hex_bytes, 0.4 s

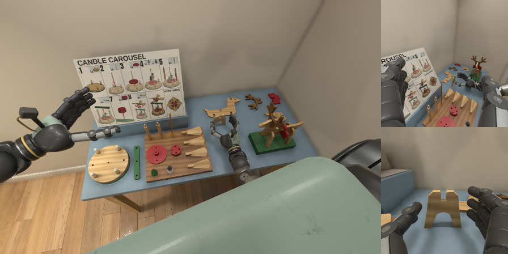R 159 699 496, -23 1 97, 97 -10 23, 79, tips 0 -49 145, 23 48 146, 0 48 146, -23 47 146. L -246 364 287, 73 7 68, 68 5 -73, 126, tips 0 76 145, 23 -74 147, 0 -74 147, -23 -74 147. Base. Camera 777, 0 83 55, 100 0 0

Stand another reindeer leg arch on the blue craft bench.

B498D27BF6D55ED99F5D58008008008008008008008008008008008008028047FE800800800000800800800800800800800800800800800800800800800
